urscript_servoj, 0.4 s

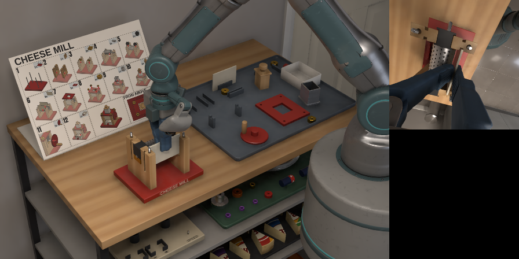R joints -46 34 107 0 38 -48, 401 377 128, 0 0 -100, -100 -7 0, 3. Torso joints 269. Base. Camera -759 1073 1165, 67 -45 -59, -56 -83 1
servoj([-0.7968, 0.5991, 1.8758, -0.0069, 0.6607, -0.8351])
rq_move(247)
set_torso([0.269])
set_base([0.000, 0.000, 0.0000])

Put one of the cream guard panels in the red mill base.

servoj([-0.7975, 0.6001, 1.8760, -0.0066, 0.6613, -0.8347])
rq_move(205)
